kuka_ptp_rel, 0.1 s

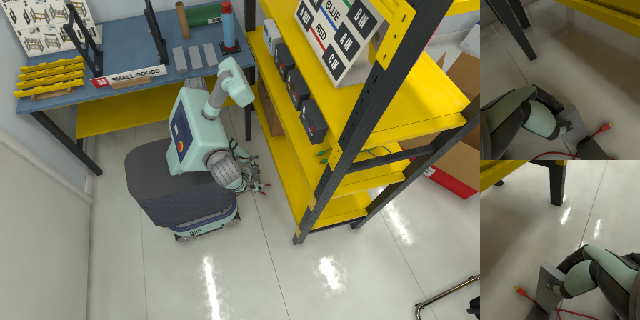R joints 44 -2 -62 33 144 60 5, 403 -45 167, 53 36 -77, -13 -86 -49, 9, tips 16 29 104, 16 51 105, 3 50 105. L joints 35 9 -46 51 148 51 -36, 424 94 169, 27 -51 -81, -20 -86 48, 9, tips 13 -28 104, 17 -50 105, 3 -50 106. Torso joints 7. Base. Camera 108 -757 1829, 12 49 -86, 95 -32 -5

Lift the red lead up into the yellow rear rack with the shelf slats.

R: PTP_REL {A1 -0.45, A2 0.70, A3 -0.03, A4 1.17, A5 -0.14, A6 0.42, A7 -0.32}
R: GRIP(0.0)
L: PTP_REL {A1 0.14, A2 -0.44, A3 -0.03, A4 -0.41, A5 -0.29, A6 0.05, A7 0.21}
L: GRIP(0.0)
SET_base({forward 0.2, left 2.2, turn_left -0.01})
